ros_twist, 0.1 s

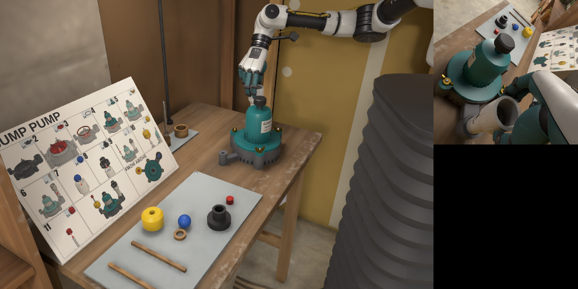R 391 -429 964, 0 -1 -100, 39 92 -1, 38, tips 12 21 123, 23 76 125, 6 74 124, -10 40 63, -21 39 56. Base. Camera 441 643 1410, 6 -85 -52, -100 -7 0

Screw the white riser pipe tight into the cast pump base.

twist: {linear: {x: -0.011, y: 0.003, z: 0.000}, angular: {x: 0.01, y: 0.02, z: -1.29}}
gripper: {position: 0.023}
thumb: {thumb_x: -0.005, thumb_y: -0.029, thumb_z: 0.028}
index: {index_x: 0.000, index_y: -0.007, index_z: 0.009}
middle: {middle_x: 0.005, middle_y: -0.009, middle_z: -0.001}
ring: {ring_x: 0.000, ring_y: 0.000, ring_z: 0.000}
little: {little_x: -0.006, little_y: 0.003, little_z: -0.017}
cmd_vel: {linear: {x: 0.000, y: 0.000}, angular: {z: 0.00}}
